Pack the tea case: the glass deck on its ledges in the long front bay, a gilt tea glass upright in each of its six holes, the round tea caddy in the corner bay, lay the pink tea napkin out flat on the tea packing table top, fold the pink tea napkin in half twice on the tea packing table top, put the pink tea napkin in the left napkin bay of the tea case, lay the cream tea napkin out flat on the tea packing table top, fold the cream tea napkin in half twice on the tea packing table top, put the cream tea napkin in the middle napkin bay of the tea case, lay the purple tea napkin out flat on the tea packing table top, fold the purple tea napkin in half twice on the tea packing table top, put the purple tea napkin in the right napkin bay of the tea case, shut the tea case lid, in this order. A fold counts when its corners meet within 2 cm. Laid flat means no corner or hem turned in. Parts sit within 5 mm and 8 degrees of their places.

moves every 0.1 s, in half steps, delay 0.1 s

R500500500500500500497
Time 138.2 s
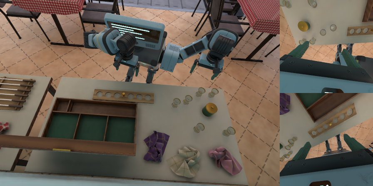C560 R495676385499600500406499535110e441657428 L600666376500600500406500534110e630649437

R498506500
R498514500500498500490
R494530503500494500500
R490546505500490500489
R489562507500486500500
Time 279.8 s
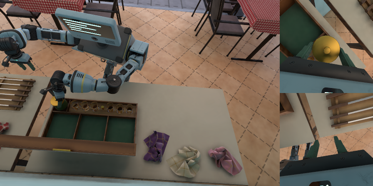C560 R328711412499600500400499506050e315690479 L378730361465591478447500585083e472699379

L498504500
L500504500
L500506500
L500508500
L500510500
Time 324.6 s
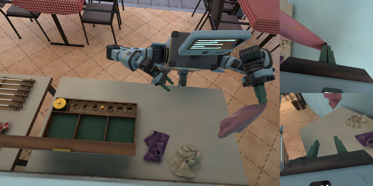C560 R565701377576550458452500412050e467697445 L640634318511531406504405469002e692665384

hold
hold
hold
hold
hold
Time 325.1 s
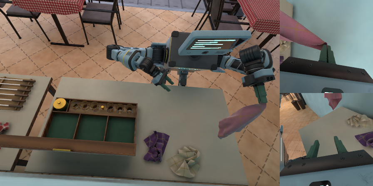C560 R565701377576550458452500412050e467697445 L640634318511531406504405469002e692665384

hold
hold
hold
hold
hold
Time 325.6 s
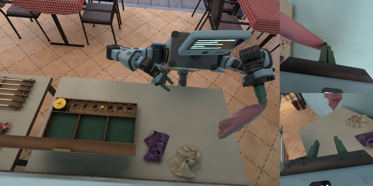C560 R565701377576550458452500412050e467697445 L640634318511531406504405469002e692665384

hold
hold
hold
hold
hold
Re500496502 Le502498498
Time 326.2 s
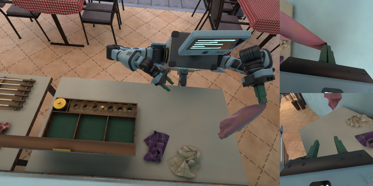C560 R565701377576550458452500412050e467697445 L640634318511531406504405469002e692665384

R500502500e500490504 L500502500e504496498
Re499486506 Le508492497
Re499484506 Le510490497
Re499480506 Le510486499
Re499478508 L502504498e512486499
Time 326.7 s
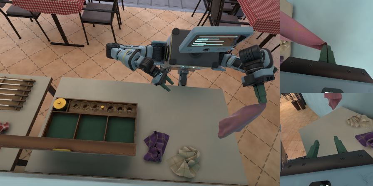C560 R565701377576550458452500412050e467694446 L640634318511531406504405469002e694663384

Re499476508 Le512484497
R500502500e499472508 Le512482497
Re499470508 Le512480499
Re499472506 Le512480499
Re499472506 Le510480499
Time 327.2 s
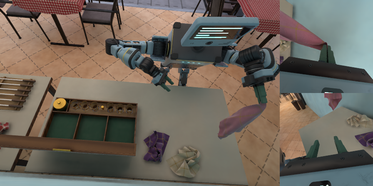C560 R565701377576550458452500412050e466686449 L640634318511531406504405469002e698657383

Re501470506 L500500500e510482499
R500500500e500472504 Le508484499
R500498500e500476504 L500498500e506484501
Re500480502 Le506486501
Re500484502 Le504488500
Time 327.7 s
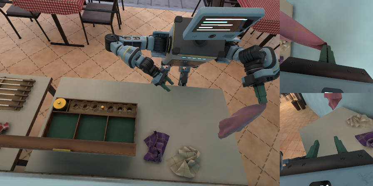C560 R565701377576550458452500412050e466679450 L640634318511531406504405469002e700653383

L500498500
hold
hold
hold
hold
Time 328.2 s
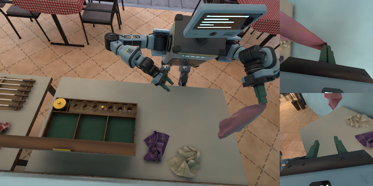C560 R565701377576550458452500412050e466678450 L640634318511531406504405469002e701652383

R500498500
hold
hold
R504498496500502500500 L500500500500498500500
R509498491500504500503 L500500500500496500500
R517496483498506500500 L502500496498494500500
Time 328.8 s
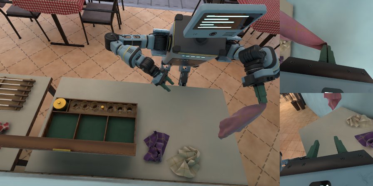C560 R566700376575550457451500413052e466677449 L640634318513531406504405469002e700652383

R528494472498510498495 L503498494498490498500
R537492461498514498500e517474442 L505498492498486498500
R542492454498516496500 L505498492498484498500
R546492452498516496500 L507500489498484496500
R548490452498516496496 L505500492498484496500
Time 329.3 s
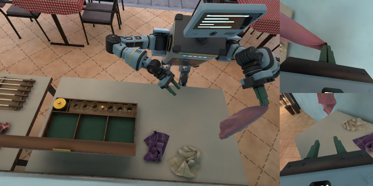C560 R577699365570548447440499420047e472669433 L641634315525529408506404471002e695650382

R548490454498516496500 L507498491498484498500
R549490458498516496500 L505500492498484498500
R551490460496516496500 L505500492498484496500
R551490460496518496497 L505500494498484496500
R551492462498518496507 L505498492498482498500e476488502
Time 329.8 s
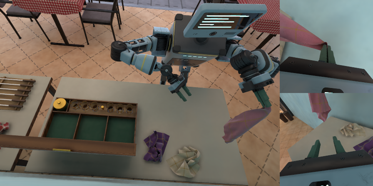C560 R591696353563544436429499430040e483667414 L643634313540527412508404474002e689649382

R549494464498518496500 L505498492498482498500
R549494466498520498500e559492439 L505498492498484496500
R551494468498522500500 L505500492498484496500
R552494472498522500500 L507498493498484498500
R552496473498524498503 L505500494498484498500
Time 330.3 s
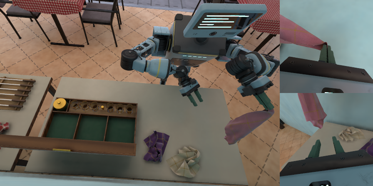C560 R605695344550542424417500445040e501665397 L645633311554525419510403477002e682647382

R554496475498524498500 L505500492498484496500
R554498477498522500495e587488456 L505500492498484496500
R554498477498522500500e591488462 L507498491498484498500
R556496479498524500500e596488468 L505498494496484498500
R557498481498524500500e596496472 L503500494498484496500
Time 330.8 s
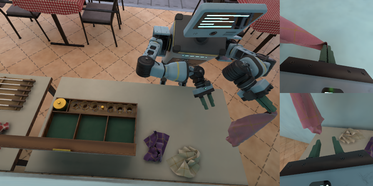C560 R620694337532540414407500464038e525663385 L646633309566522428511403480002e674646381

R557500481498524500500e594498478 L505500492498484496500
R556496479496522498500e595494486 L505496492496484498500
R557498481498522498503 L503502492498484498500
R551496484498522500500 L503500494498486496500
R545498484498518500496 L504498496498488496500
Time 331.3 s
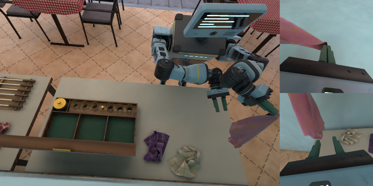C560 R636693332513538409401500486041e551663382 L648633306577518439511402484002e665647381

R533498489498514500500 L502500498498490498500
R520498494500508498500 L500500498500494500500
R510498497500504498500 L500500500500498500500
hold
hold
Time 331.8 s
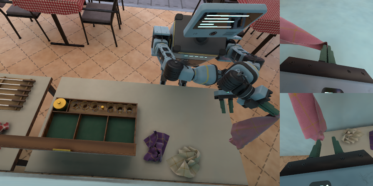C560 R641693330506538408400500493036e559664382 L648633306580517443511402485002e662647382

hold
hold
hold
hold
hold
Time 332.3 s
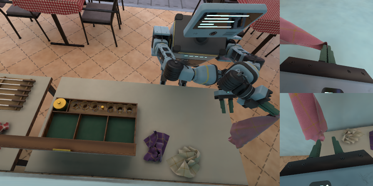C560 R641693330506538408400500493036e560664382 L648633306580518443511402485002e662647382

hold
hold
hold
hold
hold
